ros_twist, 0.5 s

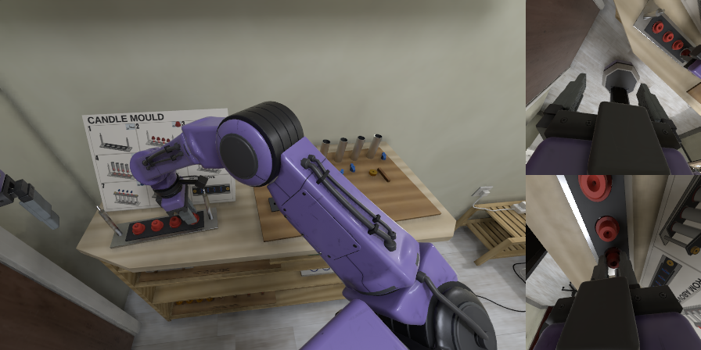R 564 -88 888, -7 -18 -98, 93 -37 0, 24. L 511 186 1106, 0 0 -100, 0 -100 0, 94. Base. Head -34 43. Camera 119 -46 1426, 60 -41 -69, -56 -83 0

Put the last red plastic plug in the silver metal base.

right_twist: {linear: {x: 0.002, y: 0.004, z: -0.008}, angular: {x: 0.19, y: -0.06, z: 0.00}}
right_gripper: {position: 0.000}
left_twist: {linear: {x: 0.000, y: 0.000, z: 0.000}, angular: {x: 0.00, y: 0.00, z: 0.00}}
left_gripper: {position: 0.094}
cmd_vel: {linear: {x: 0.000, y: 0.000}, angular: {z: 0.000}}
head: {pan: 0.00, tilt: 0.00}
